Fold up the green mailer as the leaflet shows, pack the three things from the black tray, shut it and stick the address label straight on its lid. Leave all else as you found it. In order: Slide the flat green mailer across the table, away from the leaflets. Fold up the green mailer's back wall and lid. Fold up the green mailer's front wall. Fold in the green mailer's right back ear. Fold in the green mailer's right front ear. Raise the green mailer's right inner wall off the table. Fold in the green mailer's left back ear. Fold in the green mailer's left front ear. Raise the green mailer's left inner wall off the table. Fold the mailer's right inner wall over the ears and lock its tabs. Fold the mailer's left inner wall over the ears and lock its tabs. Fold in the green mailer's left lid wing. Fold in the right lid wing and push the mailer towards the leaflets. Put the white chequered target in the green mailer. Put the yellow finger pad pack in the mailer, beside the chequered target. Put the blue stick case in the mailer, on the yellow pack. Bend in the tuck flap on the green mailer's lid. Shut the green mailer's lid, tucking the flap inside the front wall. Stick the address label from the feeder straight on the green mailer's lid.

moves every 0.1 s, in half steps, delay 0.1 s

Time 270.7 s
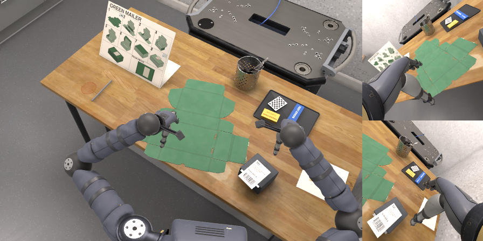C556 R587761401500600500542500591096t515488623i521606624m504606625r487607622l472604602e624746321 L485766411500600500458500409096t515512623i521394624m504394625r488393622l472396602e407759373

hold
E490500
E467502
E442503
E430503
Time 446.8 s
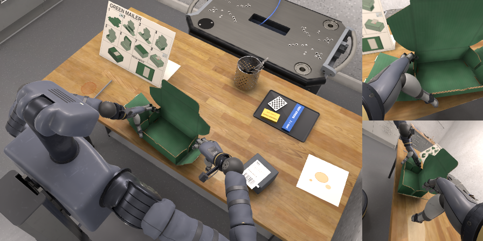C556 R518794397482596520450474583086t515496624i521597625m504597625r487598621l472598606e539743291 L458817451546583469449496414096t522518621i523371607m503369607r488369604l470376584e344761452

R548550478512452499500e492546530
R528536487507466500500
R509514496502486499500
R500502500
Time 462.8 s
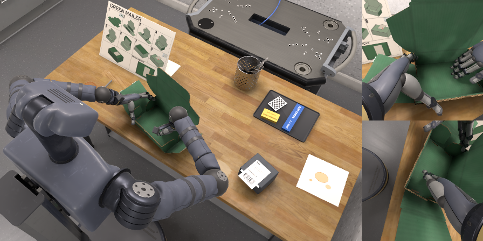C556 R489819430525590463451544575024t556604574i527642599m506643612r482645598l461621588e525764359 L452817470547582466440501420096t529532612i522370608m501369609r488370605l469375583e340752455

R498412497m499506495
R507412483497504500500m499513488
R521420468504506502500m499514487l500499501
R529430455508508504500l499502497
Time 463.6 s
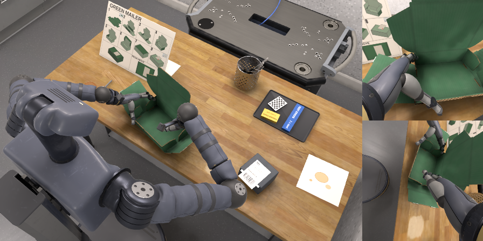C556 R497790414517594469459535584029t556604574i527642599m504653602r482645598l460621588e538754346 L452817470547582466440501420096t529532612i522370608m501369609r488370605l469375583e340752455

R544510414525524511500
R541522414528528512500
R536532413529530509500
R530540412527532507500
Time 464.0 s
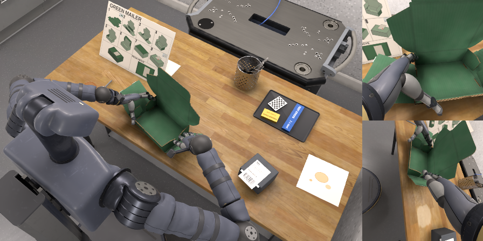C556 R506792396504599487474513596029t556604574i527642599m504653602r482645598l460621588e542749311 L452817470547582466440501420096t529532612i522370608m501369609r488370605l469375583e340752455

R520562429529528506500l500502497
R508592460528518505500
R495604486522508504500
R486594508514502502500
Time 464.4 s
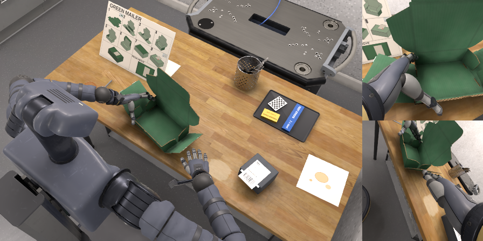C556 R508808383500600508491492599029t556604574i527642599m504653602r482645598l461621588e537736285 L452817469547582466440501420096t529532612i522370608m501369609r488370604l469375583e340752455

R482568523508498501500e486562518
R480538534504496499500
R484510539502492499500
R490486537500488500500
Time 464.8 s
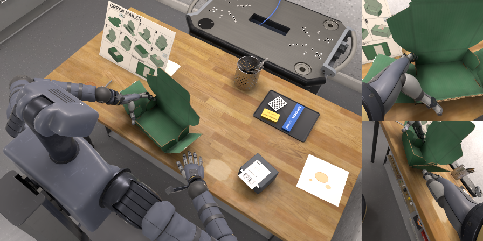C556 R504820389499599514489486598029t556604574i527642599m504653602r482645598l461621588e534748287 L452817470547582466440501420096t529532612i522370608m501369609r488370605l469375583e340752455

R499472536498480501500
R504472539498472501500i500502497
R506476543500468500500i500501498
R506480545500466500500i500502497
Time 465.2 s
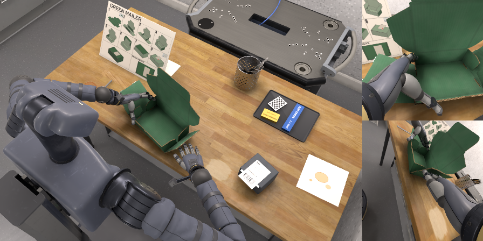C556 R503814397497599513473487595029t556604574i526642599m504653602r482645598l461621588e538748295 L452817470547582466440501420096t529532612i522370608m501369609r488370605l469375583e340752455

R504484546498464501500
R506488545498464501500i500503497
R506492543501464502500
R511494539501464502500i501503497
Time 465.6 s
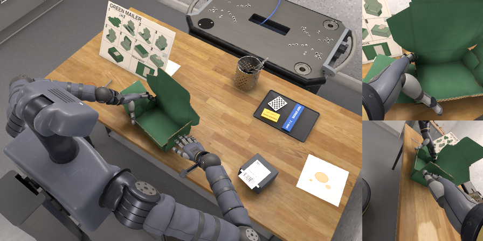C556 R504811406494599511448487585029t556604574i526643598m504653603r482645598l461621588e542747306 L452817470547582466440501420096t529532612i522370608m501369609r488370605l469375583e340752455

R511496529500470500500i501502497
Rm501501499
hold
Ri500501498
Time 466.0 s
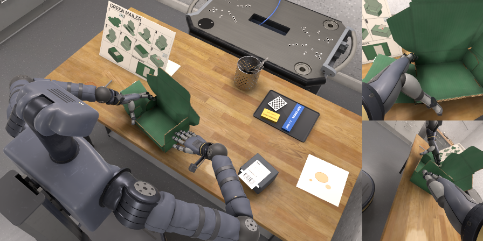C556 R505810411492599510435487575030t556604574i527643598m504653602r482645598l461621588e543749314 L452817470547582466440501420096t529532612i522370608m501369609r488370605l469375583e340752455

R501502502i500501498
Ri500501498m500501499
hold
R502502503
Rl500499501
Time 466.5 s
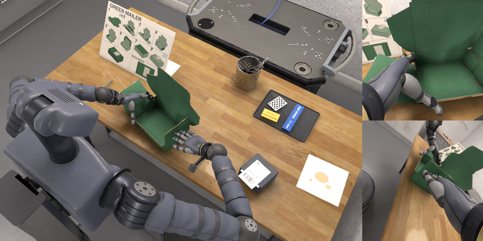C556 R505810411492599510435487575029t556604574i527641600m505653602r482645598l461621588e543749314 L452817470547582466440501420096t529532612i522370608m501369609r488370605l469375583e340752455

Rl499502497
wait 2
Rt503499501i500501499m499499501
Rt519481511i498493507m499494506r500498502l501500500
Rt521453530i496484514m499484514r502489510l502499501
